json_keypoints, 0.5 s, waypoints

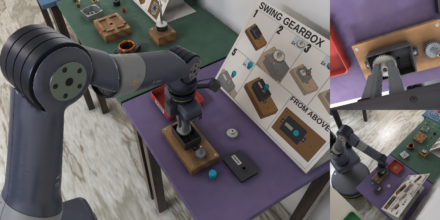R 467 244 887, 0 0 -100, 20 -98 0, 13. Camera 296 -266 1564, 15 65 -75, 95 -30 -7
{"arm": {"points": [466.7, 243.6, 1006.9, 463.6, 260.2, 887.0, 470.0, 228.1, 886.9]}}

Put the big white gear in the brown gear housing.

{"arm": {"points": [467.1, 244.0, 1001.8, 465.3, 254.3, 881.9, 469.2, 234.7, 881.8]}}
